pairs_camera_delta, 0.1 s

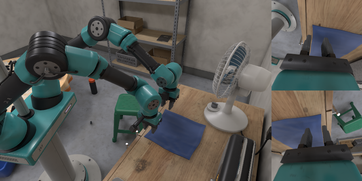R 68 171 842, 9 73 67, -82 -32 47, 33. L 166 75 954, -1 84 54, 82 31 -48, 33. Camera 1525, -4 -80 -60

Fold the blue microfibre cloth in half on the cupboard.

R: position x=-1 y=+1 z=+1 rotation rx=+0.0 ry=+0.1 rz=+0.0 | L: position x=+0 y=+2 z=+1 rotation rx=+0.0 ry=-0.1 rz=-0.1
